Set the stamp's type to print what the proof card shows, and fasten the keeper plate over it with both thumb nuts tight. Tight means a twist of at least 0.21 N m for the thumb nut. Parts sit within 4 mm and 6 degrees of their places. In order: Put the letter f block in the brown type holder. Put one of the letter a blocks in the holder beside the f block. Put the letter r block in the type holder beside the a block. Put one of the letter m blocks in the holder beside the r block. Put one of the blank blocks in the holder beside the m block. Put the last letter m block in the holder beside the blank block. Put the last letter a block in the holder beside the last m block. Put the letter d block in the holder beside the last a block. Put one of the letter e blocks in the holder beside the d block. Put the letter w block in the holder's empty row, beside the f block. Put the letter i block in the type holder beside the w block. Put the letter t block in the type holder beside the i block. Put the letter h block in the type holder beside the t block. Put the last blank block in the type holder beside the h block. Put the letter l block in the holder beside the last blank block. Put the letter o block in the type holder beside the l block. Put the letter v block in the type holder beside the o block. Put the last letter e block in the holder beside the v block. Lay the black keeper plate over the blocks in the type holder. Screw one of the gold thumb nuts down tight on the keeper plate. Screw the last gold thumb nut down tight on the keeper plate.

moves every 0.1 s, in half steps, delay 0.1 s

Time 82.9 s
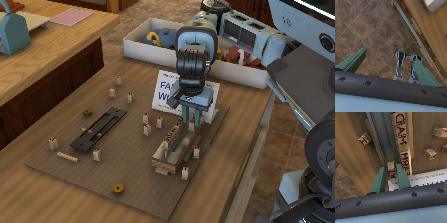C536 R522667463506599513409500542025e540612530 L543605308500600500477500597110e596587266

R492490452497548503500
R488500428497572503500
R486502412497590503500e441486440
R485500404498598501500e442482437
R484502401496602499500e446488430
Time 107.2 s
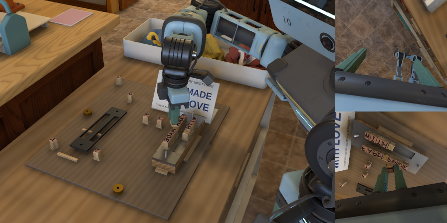C536 R509656452498599510542510410015e530606520 L543605308500600500477500597110e596587266

R525500480508400486500
R522506483506416487500
R516516488505438489500
R510538495502464492500e492512491
R504556499e498516499
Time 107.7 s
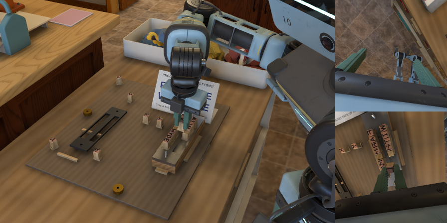C536 R514661448501599515590506457015e525608515 L543605308500600500477500597110e596587266

R502552501500498500500
R500536500
R501518498
hold
hold
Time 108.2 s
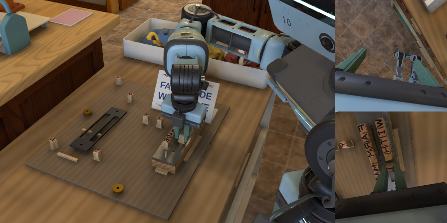C536 R514669448500599515591506458015e525611515 L543605308500600500477500597110e596587266

hold
R501504504
R504508507
R507508504
R510506503
R505506504497500495500
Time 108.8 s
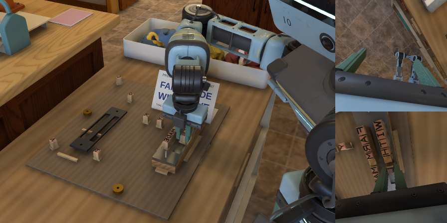C536 R515670448500599515591506458015e526612516 L543605308500600500477500597110e596587266

R502508507495500490500
R500508506497500491500
R499506504497500495500
hold
hold
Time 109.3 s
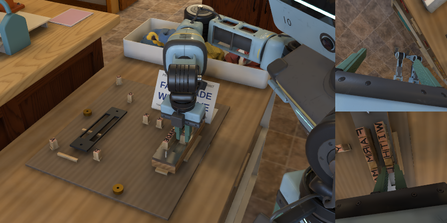C536 R515671449505599512591500458015e527613518 L543605308500600500477500597110e596587266

R500500500
hold
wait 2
R500500500500500500514
R500500500500500500510
hold
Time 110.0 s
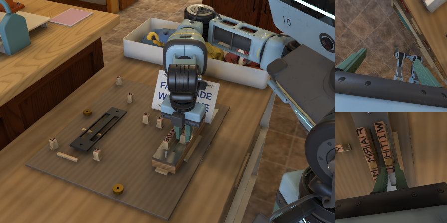C536 R515671449505599512591500458029e527613518 L543605308500600500477500597110e596587266

R500492500
R499480502
R499466502
R498458499
R497468503500504500500
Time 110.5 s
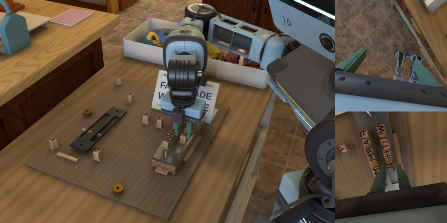C536 R515666450505599512591500458025e528610518 L543605308500600500477500597110e596587266

R493488510500508500500
R473498534499528504500
R450500564500552508500
R435500591499570510500
R427500605497582510500e561504554
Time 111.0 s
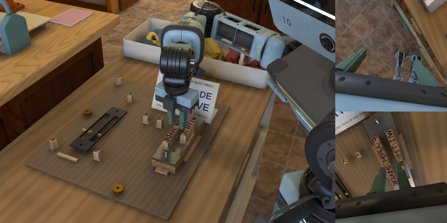C536 R507663460505599510575503434025e536612527 L543605308500600500477500597110e596587266

R426500609497586510500
R425502611497586510500
R426506614497586510500
R425506618498586508500
R425518611496582507500
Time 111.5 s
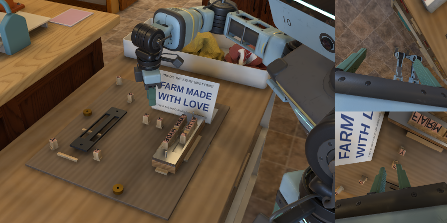C536 R488663490502600504503504400025e548613535 L543605308500600500477500597110e596587266

R427536604496578505500
R446542576497558503500
R468536543499534504500e492498498
R485522516501516502500e497496497
hold
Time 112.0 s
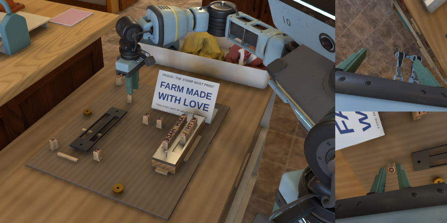C536 R474672511500600500451500413025e547615535 L543605308500600500477500597110e596587266

hold
R500502500
R500502500
R500508500
R500518500500498500500
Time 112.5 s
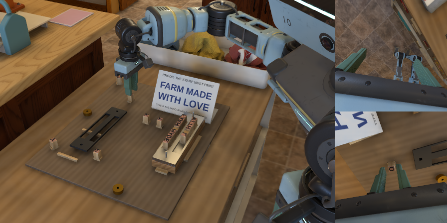C536 R473673511500600500451500413025e547615535 L543605308500600500477500597110e596587266

R500524500
R500526500
R501520498
R501512498500500500485
hold
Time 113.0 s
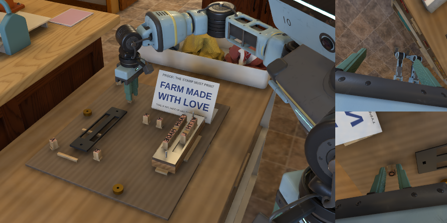C536 R473678511500600500452500413024e546616534 L543605308500600500477500597110e596587266

hold
hold
hold
R505488491500506500494
R513472477499514502500
R531440447499534502500
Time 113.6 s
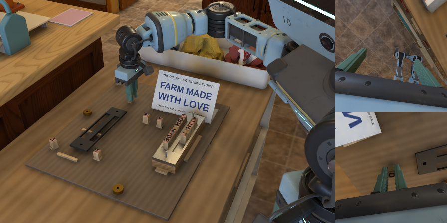C536 R474677509500600501449500414015e547616535 L543605308500600500477500597110e596587266

R550412415499554502500
R559422401499564502500
R560452397499566502500
R560476397500566500500
R561488395498568501500e474488484
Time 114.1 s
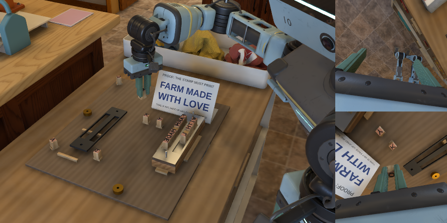C536 R486661489497600501416498446015e548613535 L543605308500600500477500597110e596587266

R561498395498566501500e468488480
R560504397497564503500e459486471
R560508397497564503500
R561502399497564503500
R563500402498564501500
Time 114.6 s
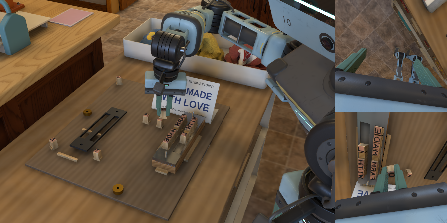C536 R502660460495600502400495505015e538610529 L543605308500600500477500597110e596587266

R548498424498550501500
R528500454498530501500e470488466
R512502481498514499500
R504502495500506500500
R500516500500502500500
